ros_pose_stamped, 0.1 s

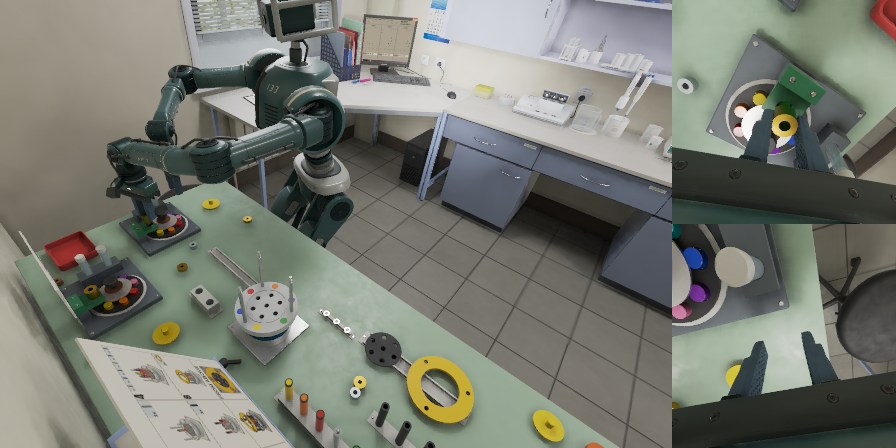R 454 -40 66, 0 1 -100, 40 -92 0, 39. L 541 116 87, 1 1 -100, 70 -71 0, 25. Base. Camera 387 1051 739, -36 -69 -63, -91 41 7
right_pose: {position: {x: 0.4539, y: -0.0399, z: 0.0658}, orientation: {x: -0.979, y: -0.202, z: -0.002, w: 0.002}}
right_gripper: {position: 0.0394}
left_pose: {position: {x: 0.5405, y: 0.1158, z: 0.0871}, orientation: {x: -0.926, y: -0.378, z: -0.006, w: 0.001}}
left_gripper: {position: 0.0246}
base: {forward: 0.0000, left: 0.0000, turn_left: 0.000}

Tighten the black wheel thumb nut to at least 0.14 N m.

left_pose: {position: {x: 0.5405, y: 0.1158, z: 0.0851}, orientation: {x: -0.926, y: -0.378, z: -0.006, w: 0.001}}
left_gripper: {position: 0.0167}
base: {forward: 0.0001, left: 0.0001, turn_left: 0.000}
